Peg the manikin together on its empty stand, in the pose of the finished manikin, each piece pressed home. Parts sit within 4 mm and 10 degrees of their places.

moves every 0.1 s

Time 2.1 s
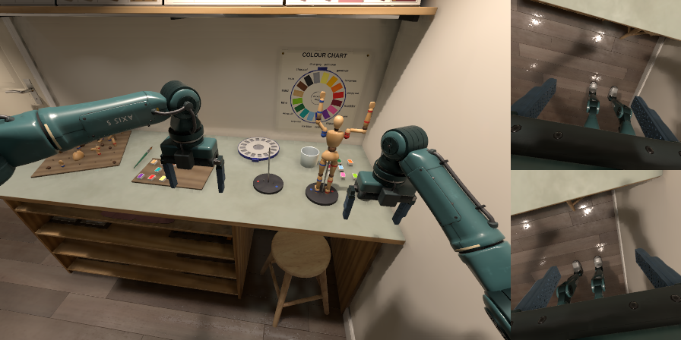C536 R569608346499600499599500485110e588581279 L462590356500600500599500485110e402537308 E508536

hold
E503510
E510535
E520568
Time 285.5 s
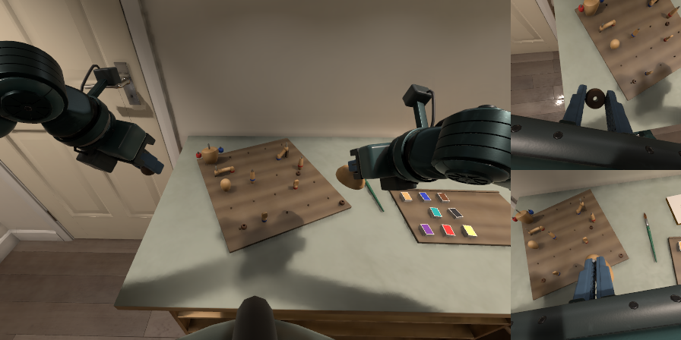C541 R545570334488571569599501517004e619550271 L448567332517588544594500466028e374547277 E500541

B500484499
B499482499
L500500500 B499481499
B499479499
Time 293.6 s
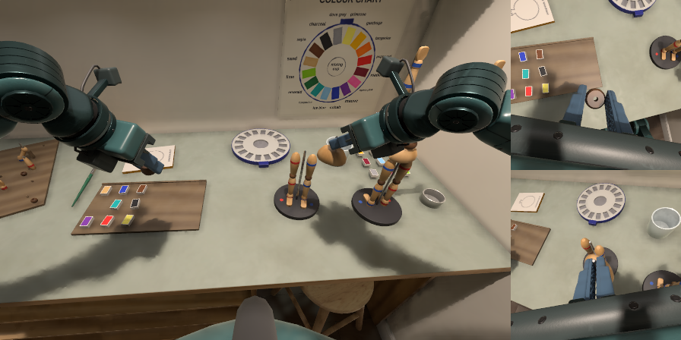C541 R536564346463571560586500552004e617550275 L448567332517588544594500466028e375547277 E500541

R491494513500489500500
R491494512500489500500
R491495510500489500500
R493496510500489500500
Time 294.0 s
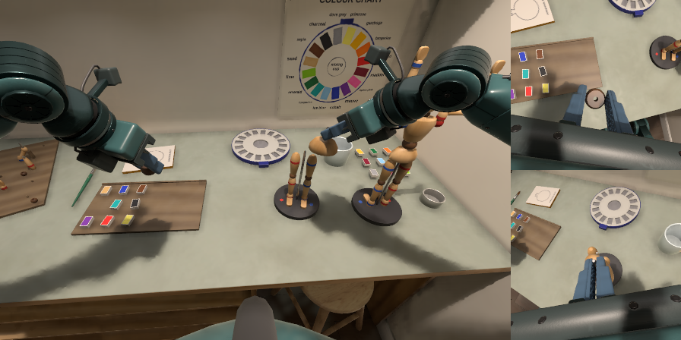C541 R532562351454572553576500565004e614550279 L448567332517588544594500466028e375547277 E500541

R493497510500490500500
R492499510500492501500
R490504511500494500500
R489510512500496500500
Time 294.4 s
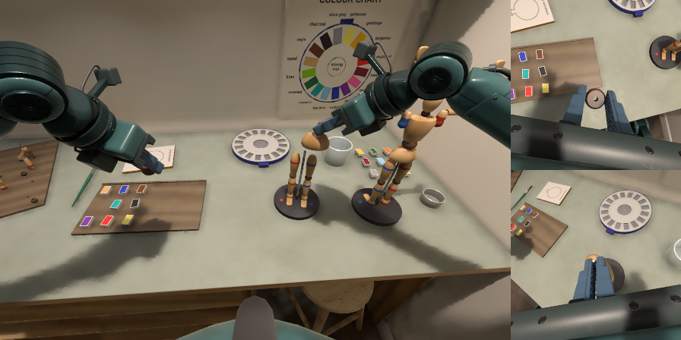C541 R529562355449571548569501573004e611551282 L448567332517588544594500466028e375547277 E500541

R489513512
R490513510
R494509506
hold
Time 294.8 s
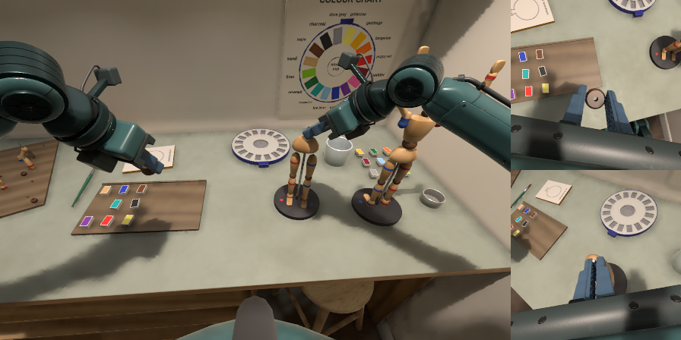C541 R525567359448572547568501574004e607553286 L448568332517588544594500466028e375548277 E500541

hold
hold
R501500499
R502500498
hold
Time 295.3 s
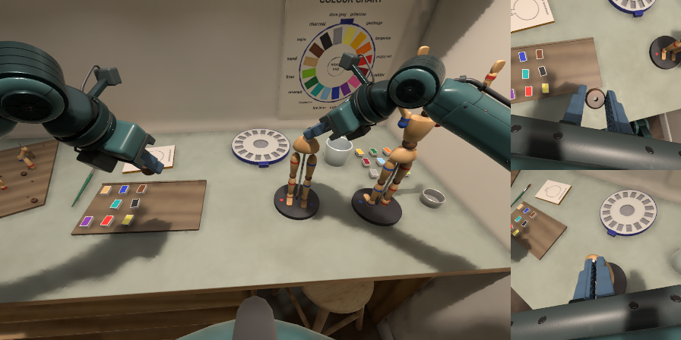C541 R526567359448571547568501574004e608553285 L448567332517588544594500466028e375548277 E500541

R501499499
hold
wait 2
R500501500
R500502500
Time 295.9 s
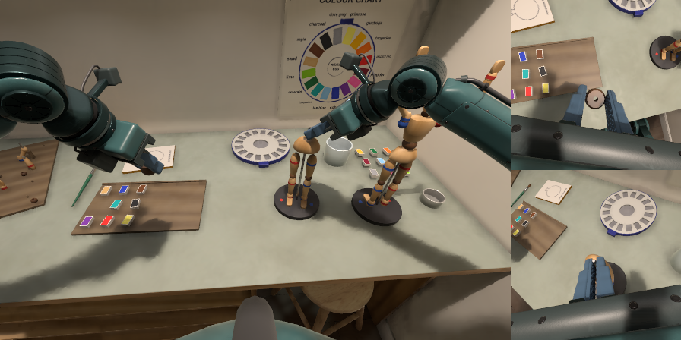C541 R526567359448571547568501574004e608553285 L448568332517588544594500466028e375548277 E500541

R500503500
hold
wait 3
R499501500
R498501500
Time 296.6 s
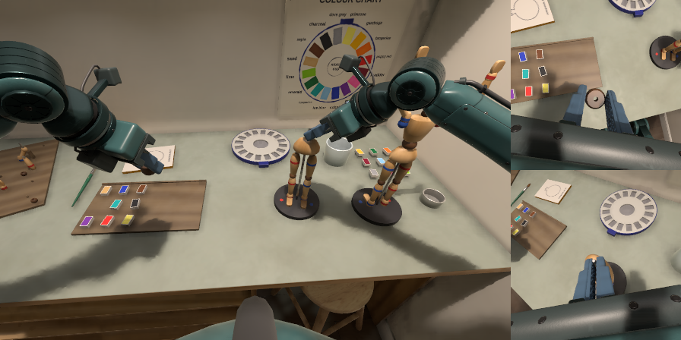C541 R526568359448571547568501574004e608553285 L448567332517588544594500466028e375548277 E500541

R498502500
R499503500
hold
R500503499
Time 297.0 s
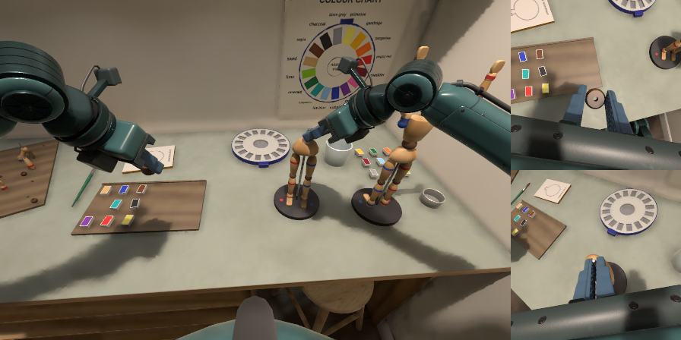C541 R525569359448571547568501574004e608554285 L448567332517588544594500466028e375548277 E500541

R500503499
R499503499
R499502499
R499502499
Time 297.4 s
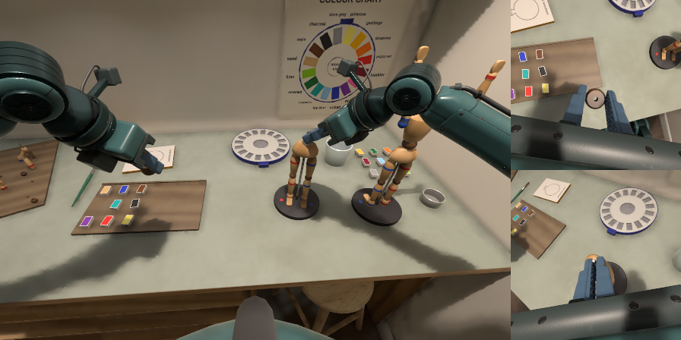C541 R525570358448571547568500573004e608554285 L448568332517588544594500466028e375548277 E500541

R499503500
hold
R499504500
R499505500
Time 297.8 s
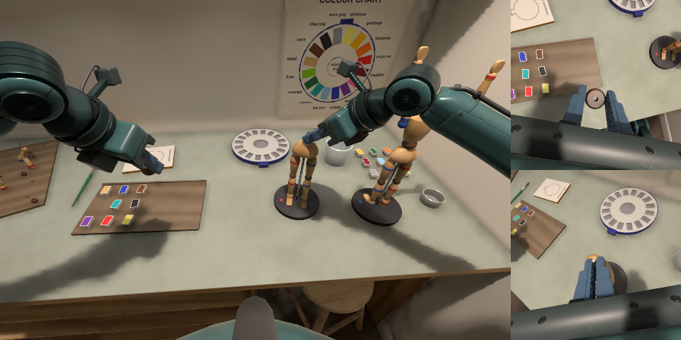C541 R525570359448571547568501573004e608555285 L448568332517588544594500466028e375548277 E500541

R499506500
R499507500
hold
R499507500499499499500
hold
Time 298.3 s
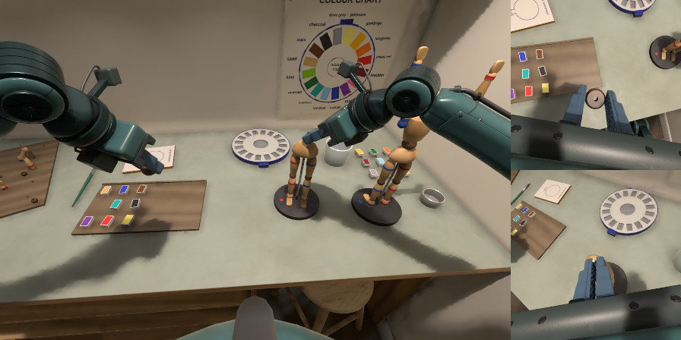C541 R525570359448571548568501574004e608555285 L448568332517588544594500466028e375548278 E500541

hold
R499505499
R499503499
R499501499
R499499499e500495502
